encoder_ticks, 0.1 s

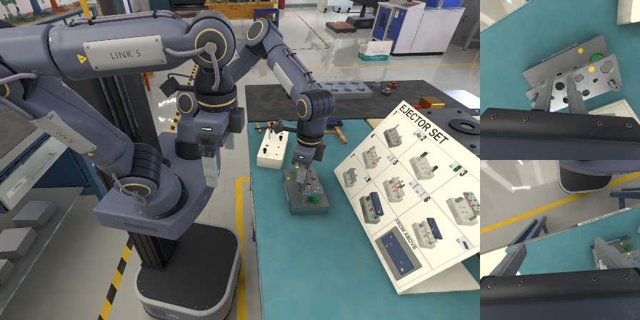R joints -18 -10 -1 103 -19 93 17, 302 -243 280, 0 0 -100, 0 100 0, 110. L joints -15 51 31 79 -41 74 40, 478 -42 95, 0 0 -100, 28 96 0, 23. Torso joints 480. Base. Camera 433 -616 589, -19 76 -62, 97 22 -2
1844,1931,2038,3220,1828,3109,2241,110,1876,2626,2397,2948,1587,2889,2508,23,480,0,0,2048

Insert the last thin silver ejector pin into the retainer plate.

1844,1931,2038,3220,1828,3109,2241,110,1881,2609,2401,2958,1593,2895,2505,23,480,0,0,2048
